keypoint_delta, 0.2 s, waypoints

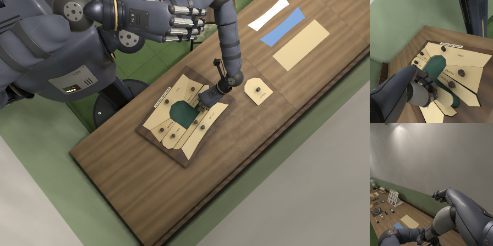R -7 482 344, 55 64 53, 82 -31 -48, 96, tips 15 -12 123, 21 106 124, 4 106 125, -13 107 122, -28 104 102. L 109 1099 303, 0 100 0, 87 0 49, 10, tips 15 -35 124, 22 -60 125, 3 -60 126, -13 -54 122, -28 -56 109. Camera 1181, 1 99 17, 100 -1 0

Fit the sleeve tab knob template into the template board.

R500500500500500500500500499t500500500 L496500503491501496506501507t501483494i498510496m501507497r500499500l500500500
